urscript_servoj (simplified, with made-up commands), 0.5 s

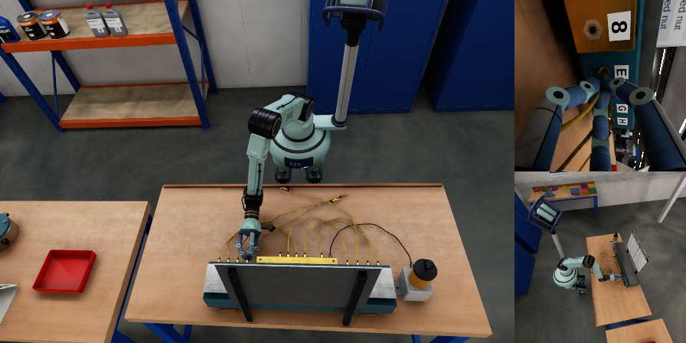R joints 25 48 111 -24 -66 46, 629 -209 60, 98 -6 -19, 12 -61 79, 0, tips 0 -8 148, 6 3 147, -6 4 147. Torso joints 280. Base. Camera 1204 -18 1310, -62 -11 -78, -6 99 -10
servoj([0.4323, 0.8302, 1.9316, -0.4119, -1.1582, 0.7993])
rq_move(255)
set_thumb([0.000, -0.008, 0.148])
set_index([0.006, 0.003, 0.147])
set_middle([-0.006, 0.004, 0.147])
set_torso([0.280])
set_base([0.000, 0.000, 0.0000])

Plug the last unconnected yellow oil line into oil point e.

servoj([0.4323, 0.8309, 1.9299, -0.4119, -1.1576, 0.7997])
rq_move(217)
set_thumb([0.000, -0.018, 0.147])
set_index([0.015, 0.009, 0.147])
set_middle([-0.016, 0.009, 0.147])
